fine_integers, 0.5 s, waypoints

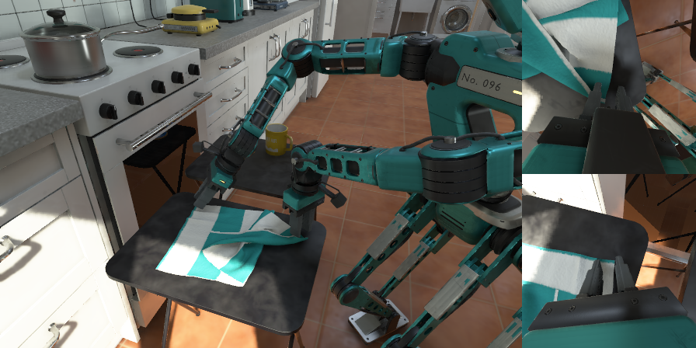R 585 -379 608, 56 -17 -81, -28 -96 0, 26. L 388 -165 603, 0 0 -100, -97 -24 0, 28. Camera 756 357 1160, -37 -76 -53, -90 43 1
58524,-37913,60767,28778,-4199,9352,2596,38782,-16548,60259,-24709,19398,-45,2848

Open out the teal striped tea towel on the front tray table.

58531,-37912,59945,28773,-4197,9360,2596,39286,-16436,59490,-24709,19410,-58,2848
